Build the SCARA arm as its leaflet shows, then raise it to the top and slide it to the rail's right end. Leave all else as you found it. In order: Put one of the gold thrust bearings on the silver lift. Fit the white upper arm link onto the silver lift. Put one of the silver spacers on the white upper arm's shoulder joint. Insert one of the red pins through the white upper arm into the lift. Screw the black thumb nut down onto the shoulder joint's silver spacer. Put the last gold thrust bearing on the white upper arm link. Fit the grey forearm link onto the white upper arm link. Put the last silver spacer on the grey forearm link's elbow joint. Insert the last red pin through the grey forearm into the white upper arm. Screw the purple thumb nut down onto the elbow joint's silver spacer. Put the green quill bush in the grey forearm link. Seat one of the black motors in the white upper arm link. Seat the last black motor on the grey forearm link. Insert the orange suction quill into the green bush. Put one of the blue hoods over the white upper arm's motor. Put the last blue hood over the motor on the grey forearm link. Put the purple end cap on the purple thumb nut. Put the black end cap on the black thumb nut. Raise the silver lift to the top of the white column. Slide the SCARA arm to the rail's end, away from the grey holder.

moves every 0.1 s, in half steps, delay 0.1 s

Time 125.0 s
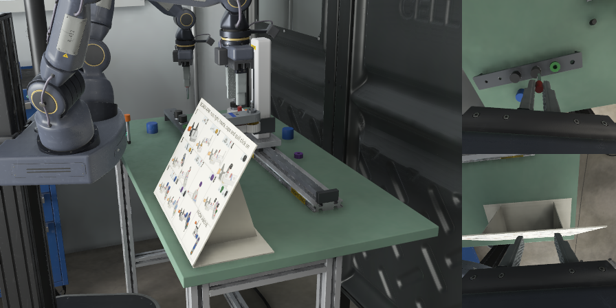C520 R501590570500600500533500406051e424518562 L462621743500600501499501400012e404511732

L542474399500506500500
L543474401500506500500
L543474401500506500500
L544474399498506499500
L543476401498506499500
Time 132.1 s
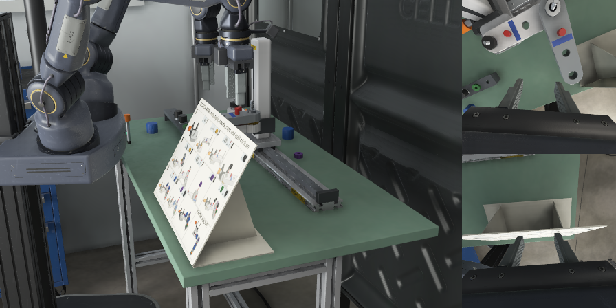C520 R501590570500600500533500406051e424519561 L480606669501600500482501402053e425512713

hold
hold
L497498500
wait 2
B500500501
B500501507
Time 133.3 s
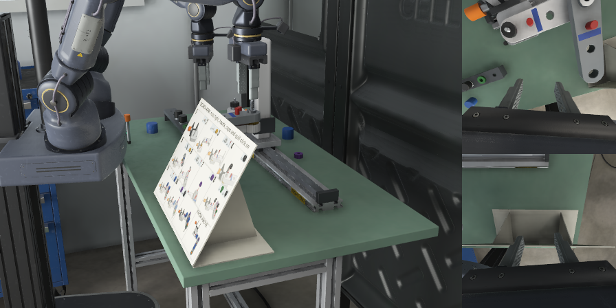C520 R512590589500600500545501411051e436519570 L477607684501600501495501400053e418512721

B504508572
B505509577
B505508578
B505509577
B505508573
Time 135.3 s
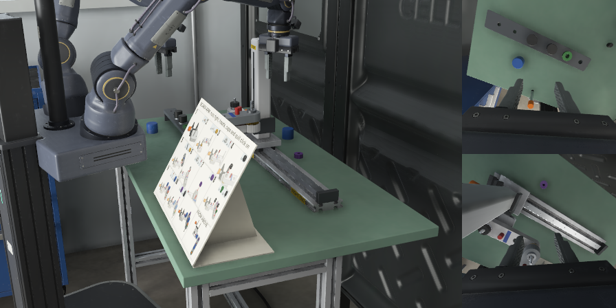C520 R536606676499600500581501441051e480528625 L436615755500600500566500425053e372511744

R544586534500504497500 L427538585500462500500
R540586533501506498500 L430538582500462500500
R537588531501506498500 L430540582500462500500
R533590530501504498500 L431542583500462500500
R530592530501504498500 L431544583500462500500
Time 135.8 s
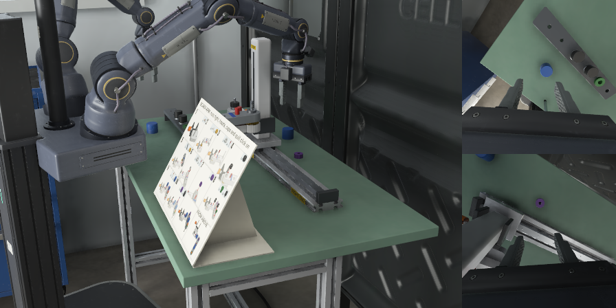C520 R548632685499600500578501438051e492544636 L416627780500600500589500455053e367513749

R527592527501504498500 L436546577502462501500
R521594525500504500500 L442548567502466501500
R516592518498504499500e524574528 L459544547500474500500
R510582513500504497500 L477532525500484500500
R506562505 L490516510
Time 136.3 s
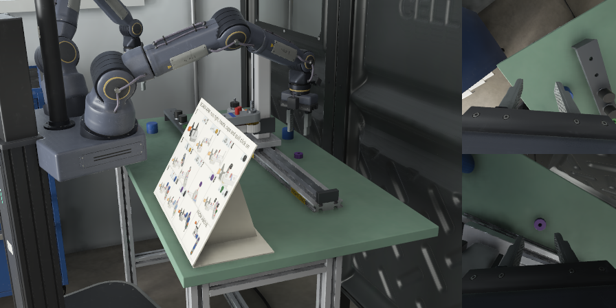C520 R552653691500600500576500435051e498562644 L405637792500600499597500477053e369519757

R502538501
R498516499
hold
hold
L498500499
R498500499
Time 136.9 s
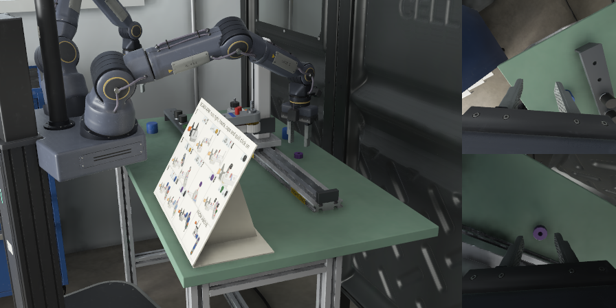C520 R552659691500600500576500435051e499565645 L405638793500600500597500477053e369519757

R498506496 L498500499500498500500
R497518495
R498532493
R498544493
R499540494
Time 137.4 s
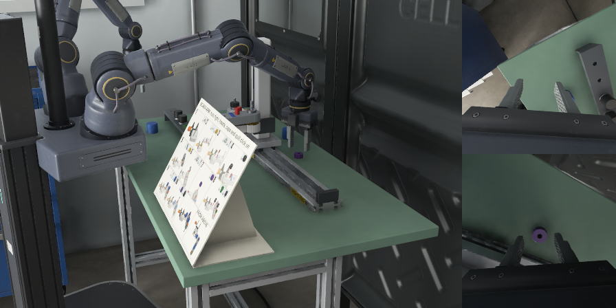C520 R552665690500600500576500435051e500569645 L405638793500600500598500478053e369519757

R498526499
R498512499
hold
hold
R498498499502500501466
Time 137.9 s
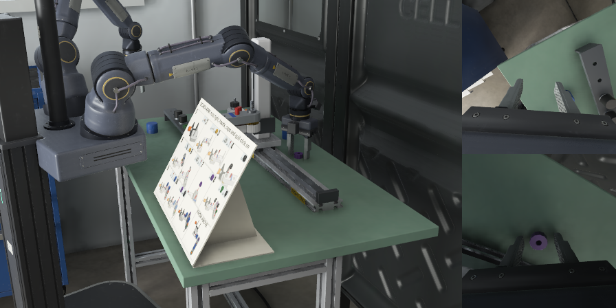C520 R552669690500600500576500435051e501571645 L405638793500600500598500478053e369519757

hold
R498498499500500500500
hold
L498498499
hold
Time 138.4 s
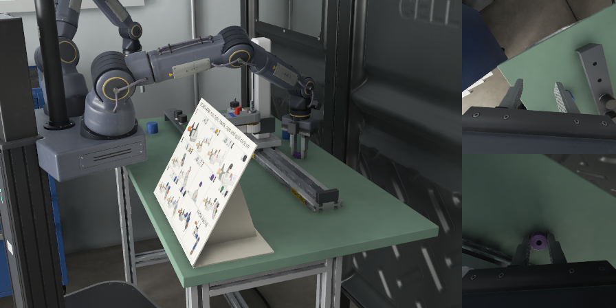C520 R552669690500600500576500435028e501571645 L405638793500600500598500478053e369519757

R498496499
R498486499
R497470497
R495444493
R493420489500496500500
R490406481502494501500
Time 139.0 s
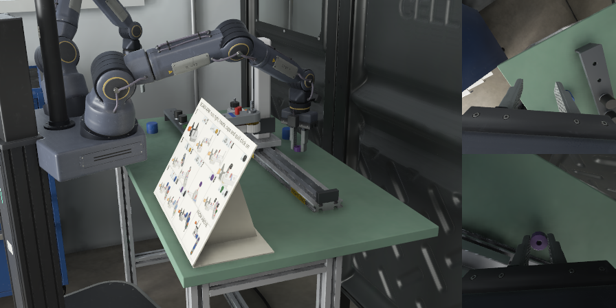C520 R552659689500600500577500436028e499563643 L405638793500600500598500478053e369519757

R483400473502492501500
R477404465500490500500
R468404463500490500500
R461408460502490501500
R456412459502490501500e462434448
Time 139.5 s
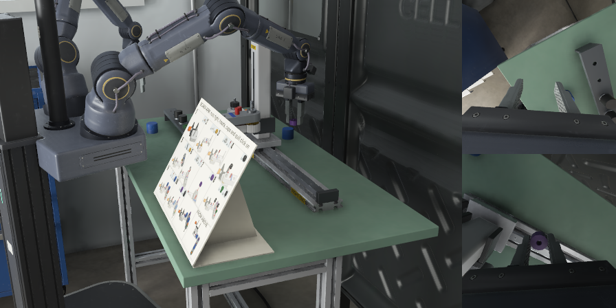C520 R545633680500600501582501442028e492543632 L405638793500600500598500478053e369519757

R450420456500490500500e460438448
R443420456500490500500
R437428453499490502500
R433434452500490503500
R426440452502490501500
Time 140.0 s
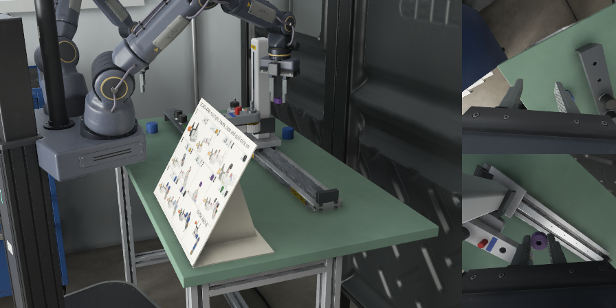C520 R531614669500600502587501450028e478526618 L405638793500600500598500478053e369519757

R422450453500492500500
R425470456500492500500
R434492464502492501500
R457510477
R476516488500496503500
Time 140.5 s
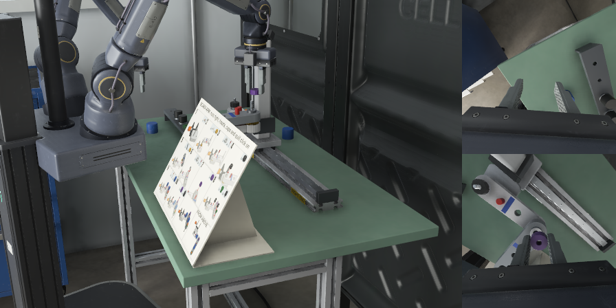C520 R514608659500600503590501456028e462516609 L405638792500600500598500478053e370519757

R491512495
hold
R498500499
hold
hold
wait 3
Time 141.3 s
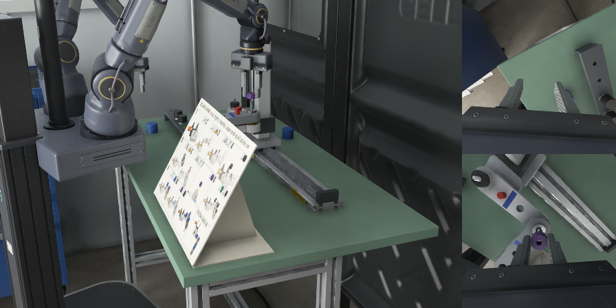C520 R513610659499600502590502457028e462516609 L405638792500600500598500478053e370519757

hold
R500502500500500497500
R500506500
R498508499
R498510499
R498510499
R498510499
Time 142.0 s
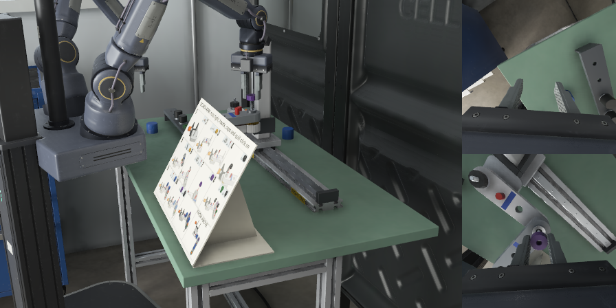C520 R513612659500600502590501457028e463516610 L405638792500600500598500478053e370519757

R498510499
R498510499
R498510499
R498510499
R498510499
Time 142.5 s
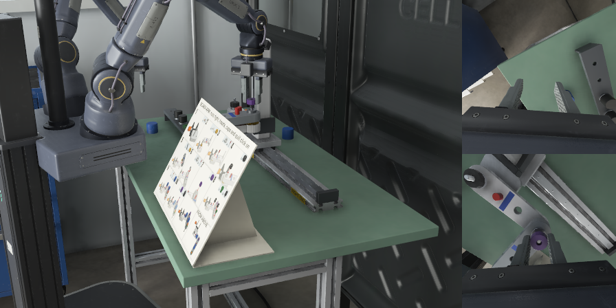C520 R513615659500600502590501457028e465517610 L405638792500600500598500478053e370519757

R498510499
R498510499
R498510499
R498506499
hold
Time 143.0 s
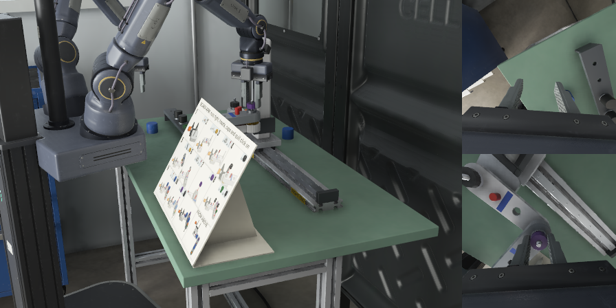C520 R513618659500600503590501457028e466518610 L405638792500600500598500478053e370519757

hold
R498502499500544500500
R498502499499588502500
R498502499499610502500
R498502499499612502500
